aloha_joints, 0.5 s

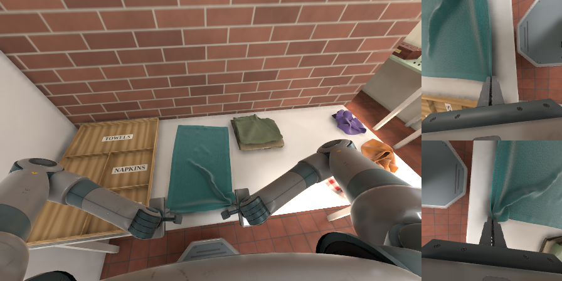R joints 55 36 -119 137 14 -90 24, 337 -153 828, 35 2 -94, 94 1 35, 3. L joints 60 36 -125 138 15 -88 29, 336 169 830, 35 0 -94, -94 -1 -35, 3. Torso joints 851. Base. Head -7 51. Camera 131 -9 1571, 63 -7 -78, -11 -99 0
[1.040, 0.624, -2.189, 2.404, 0.255, -1.540, 0.511, 0.02, 0.952, 0.627, -2.082, 2.391, 0.244, -1.574, 0.413, 0.02, 0.851, 0.000, 0.000, 0.000, -0.114, 0.884]

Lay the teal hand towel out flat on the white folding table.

[1.068, 0.663, -2.211, 2.412, 0.254, -1.496, 0.459, 0.00, 0.929, 0.586, -2.047, 2.397, 0.302, -1.631, 0.459, 0.01, 0.851, 0.000, 0.000, 0.000, -0.114, 0.884]
